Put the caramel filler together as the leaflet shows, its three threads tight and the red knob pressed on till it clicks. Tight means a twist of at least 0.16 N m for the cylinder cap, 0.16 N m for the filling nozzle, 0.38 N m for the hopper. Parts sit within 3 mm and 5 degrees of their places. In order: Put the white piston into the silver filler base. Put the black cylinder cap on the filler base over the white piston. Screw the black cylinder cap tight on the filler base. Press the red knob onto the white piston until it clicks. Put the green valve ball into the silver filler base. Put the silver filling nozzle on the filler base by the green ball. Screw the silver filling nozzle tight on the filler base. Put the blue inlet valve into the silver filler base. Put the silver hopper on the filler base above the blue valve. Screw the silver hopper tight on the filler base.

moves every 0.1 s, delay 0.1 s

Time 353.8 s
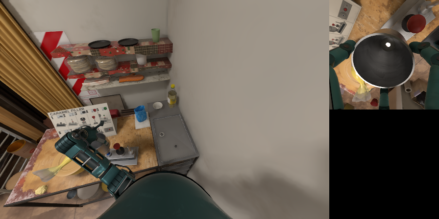C548 R398656324494598517533518407105t500435653i551529653m448530653e457635268 E500548

Ri471485496m530484496
R501498500500499500500i471485496m530484496
R501498499i471486496m530484496
Ri471486496m530484496
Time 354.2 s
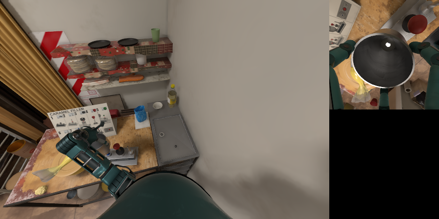C548 R398656324494598517533518407105t500435653i551529653m448530653e457635268 E500548

R500500499i471486496m530484496
R500509499i471486496m530484496
R499518498i471486496m530484496
R498522497i471486496m530484496
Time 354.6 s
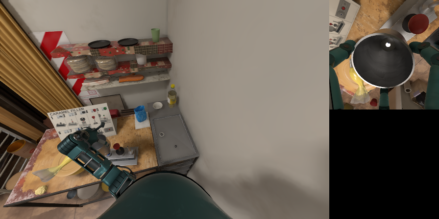C548 R398662323494598516534517407105t500435653i551529653m448530653e458636267 E500548

R498521497i471486496m530484496
R499514498i471486496m530484496
R500507499i471486496m530484496
R500503500i471486496m530484496
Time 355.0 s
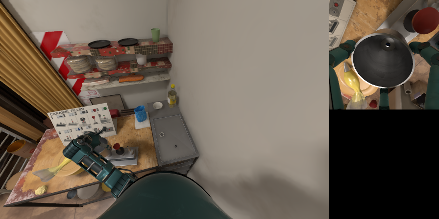C548 R397668323494598517533518407105t500435653i551529653m448530653e460637266 E500548

R501502500i471486496m530484496
R501502499i471486496m530484496
Ri471486496m530484496
Ri471486496m530484496
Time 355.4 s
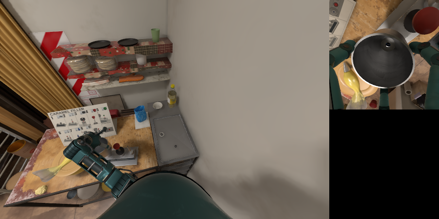C548 R397668323494598517533518407105t500435653i551529653m448530653e460638266 E500548

Ri471486496m530484496
R501502500500502500500i471486496m530484496
R501501500500509500500i471486496m530484496
R501500500499516500500i471486496
R501500500499519500500i471486496
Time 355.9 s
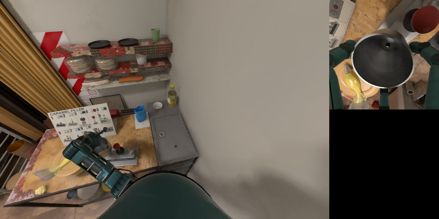C548 R397668323495598517525518405105t500435653i551529653m448530653e458636266 E500548

R500499501500519500500i471486496
R499496500501519500500i471486496
R499496499500519500500i471486496
R499497499500519500500i471486496
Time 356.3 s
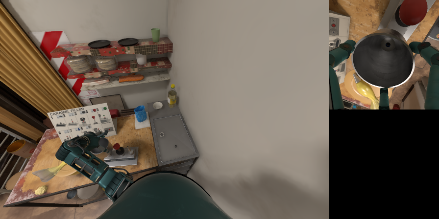C548 R397668323500598518496518402105t500435653i551529653m448530653e452632267 E500548

R499498499500517500500i471486496
R499498499500503500500i471486496
R500498499500488500500i471486496
R503498498500481500500i471486496
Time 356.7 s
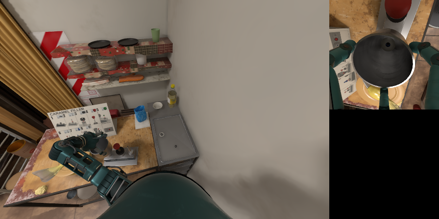C548 R397668323503598517484517403105t500435653i551529653m448530653e451631267 E500548

R504498498500480500500i471486496
R504498499500481501500i471486496
R503499501500481501500i471486496
R501499501500480500500i471486496
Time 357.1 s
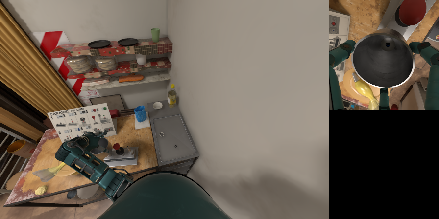C548 R398668322497598518513518402105t500435653i551529653m448530653e458636266 E500548

R500499501500482500500i471486496
R500499501500489500500i471486496
R501498500i471486496
Ri471486496
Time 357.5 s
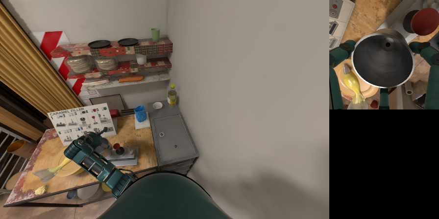C548 R398668323494598517533518407105t500435653i551529653m448530653e460638266 E500548

Ri471486496
R500499500500502501500i471486496
R499498499500508500500i471487496
R498498499500515500500i471487496
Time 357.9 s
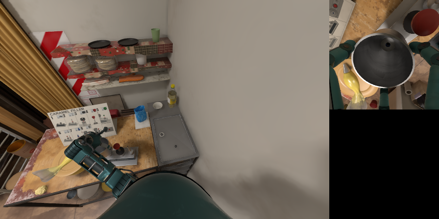C548 R398668323494598517531518406105t500435653i551529653m448530653e460637266 E500548

R497498498500519500500i471487496
R498498496500520500500i471487496
R499497497500520500500i470487496
R500498498500519500500i470487496
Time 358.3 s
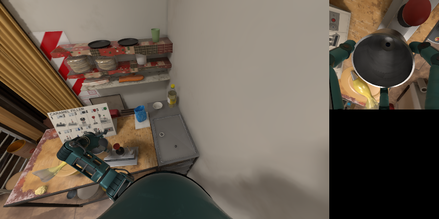C548 R397668322499598518503518402105t500435653i551529653m448530653e454634266 E500548

R500499498500519500500i471487496
R500498498499517500500i471487496
R501498499499503500500i471487496
R502498499500488500500i471487496
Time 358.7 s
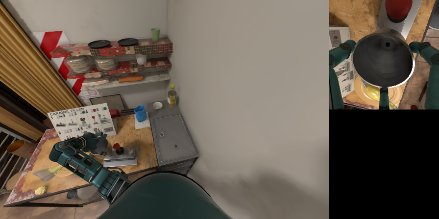C548 R397668322504598517479518404105t500435653i551529653m448530653e450631267 E500548

R504498500500481500500i471487496
R503498501499480500500i471487496
R502498501499480500500i471487496
R501499501500481500500i471487496
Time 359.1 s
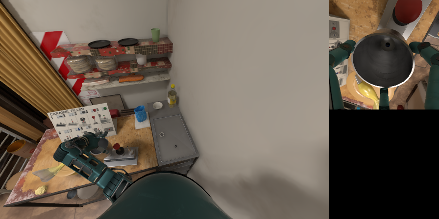C548 R398668323499598517506518402105t500435653i551529653m448530653e456635266 E500548

R500499502500481500500i471487496
R500499502500483501500i470487496
R500498500500497501500i470487496
R499498499500512500500i470487496
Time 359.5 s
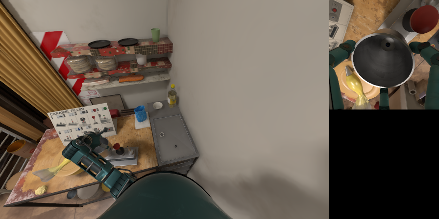C548 R398668323495598517530517406105t500435653i551529653m448530653e460637266 E500548

R497498499500519500500i470487496
R496498498500520500500i470487496
R497498498500520500500i470487496
R498498498500519501500i470487496
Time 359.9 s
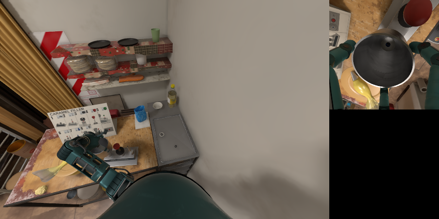C548 R397668323500599517503517402105t500435653i551529653m448530653e453633267 E500548

R499499498500519501500i470487496
R500500498500518501500i470487496
R500499498500511500500i470487496
R500498499500504500500i470487496
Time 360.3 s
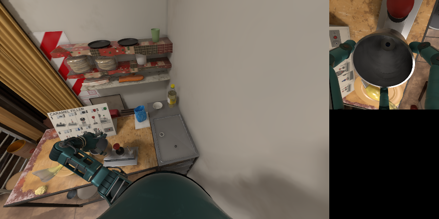C548 R397669322504598517477518404105t500435653i551529653m448530653e448629267 E500548

Ri470487496
R501498499i470487496
Ri470487496
Ri470487496
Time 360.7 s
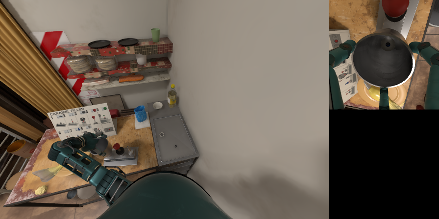C548 R397669322504598517475518405105t500435653i551529653m448530653e448629267 E500548

R500499499i470487496
Ri470487496
Ri470487496
Ri470487496
Ri470487496
Rt499520500i470487496
R500500499t499520500i470487496
R500503499t499520500i470487496
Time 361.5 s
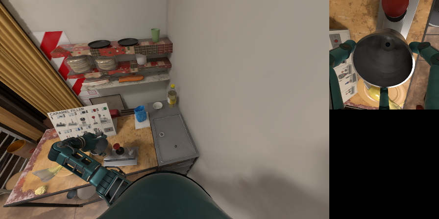C548 R397669322504598517476518405105t500435653i551529653m448530653e448629267 E500548

R500504499499504500500t499520500i470487496
R500501499499512501500t499520500i470487496
R499499498499518501500t499522500i471488496m528483496
R498499497501520499500t499522500i472488496m528483496
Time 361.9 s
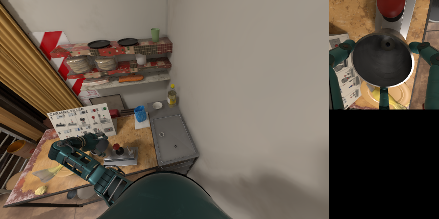C548 R396670322506599515461516409106t500434653i550529653m449530653e445626268 E500548

R498499497501520499500t499521500i471488496m528483496
R498499497500520500500t499522500i471488496m528483496
R499500497500515500500t500511501i485494500m514491500
R499500497501508499500t500499500i500500501m501500500
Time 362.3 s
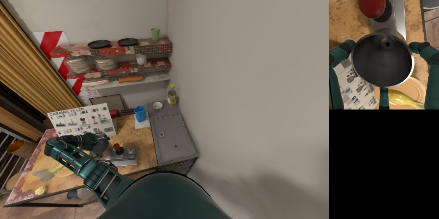C548 R396670323510599513437517424107t500433653i550529653m448530653e439618272 E500548

R499499498499503501500i501500500m499500500
R501496500495500504500t500499500i501501500m499501500
R503494502492499506500t500499500i502501500m498501500
R503493504491499507500t500499500i503501500m497501500
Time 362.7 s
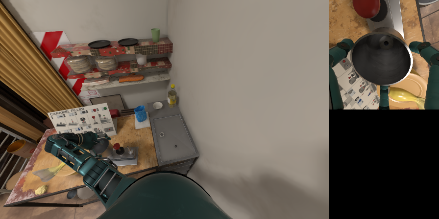C548 R397669323505600507436508423111t500431653i552530653m447531653e441619275 E500548

R503495503492489505500t500497500i507504500m494503500
R502498502496471502500t500499500
R501500501499458501500t500501499i505503499
R500500500500454500500m498501499
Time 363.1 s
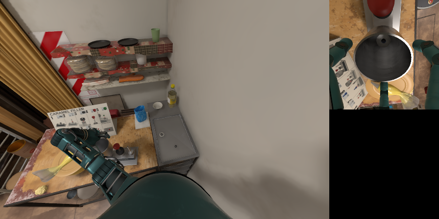C548 R397668324500600499469499405120t500429653i558534653m442534653e447625274 E500548

R500500499501454500500
R501500500501455500500t500501500
R501500501500455501500
R501501501500455501500
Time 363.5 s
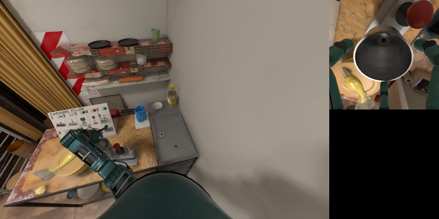C548 R397667324500600500538500407121t500431652i559534653m441534652e455632273 E500548

R500500501500464500500t500507500i495497500m505497500
R500499500500482500500t500512500i490494500m510494500
R500500500500507500500t500511500i490494500m511494500
R500501499500534500500t500507500i501500500m505497500
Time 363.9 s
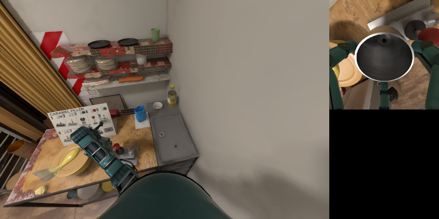C548 R397667324500600500561500421107t500439652i554531652m447531652e457633273 E500548

R500501499499550500500t500499501i494496501m506496501
R500501499500555500500t500509501i482489500m518490500
R500501499500556499500t500519500i469482497m528484497
R500501499500555499500t500523498i468481495m530483495
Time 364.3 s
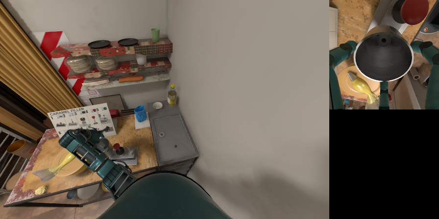C548 R397668324499600500477499403105t500438653i553531653m449530653e449628274 E500548

R500500499500555499500i469482495
R500500499500555499500
R501500499500542499500t500511500i484491499m515491499
R501499499500520499500t500499500i500500501m500500501
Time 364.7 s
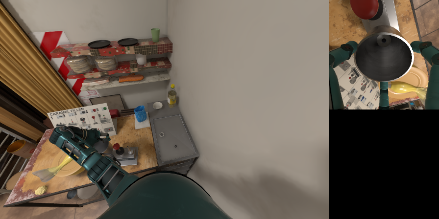C548 R397668324499600501422500437105t500439653i553531653m448530652e440616278 E500548

R500499499499492500500i501500500m499500500
R500500499499466500500t500498500i501501500m499501500
R501500499500451500500t500499500i501501500m499501500
R501499499501446500500t500498500i502501500m498501500
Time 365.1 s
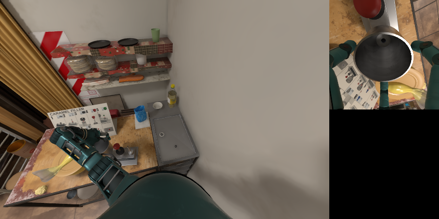C548 R397668324500600499462499408110t500435653i555532653m446531653e444622276 E500548

R501500499501446500500t500495500i505503500m494503500
R500501500501446500500t500495500
R500501501500446500500t500497500
R501500501500447500500t500500499
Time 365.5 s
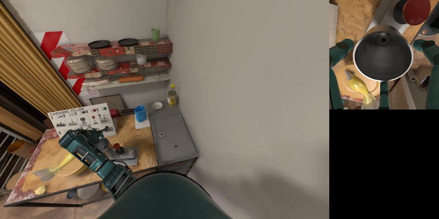C548 R397668323500600500532500405120t500430653i559534653m441534653e454632273 E500548

R501500501500458501500t500511500i496498500m505497500
R501500500500479501500t500515500i491495500m510494500
R501500500i491495500m510494500
Rt500496500i501500500m503498500
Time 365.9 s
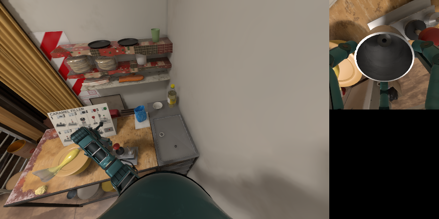C548 R397668323500600500566500425107t500439652i555532653m447530653e458634273 E500548

R501500499500500500500t500504501i490494501m509495501
Rt500515500i478487499m520488499
Rt500524498i469482496m528484496
Rt500523498m527484496
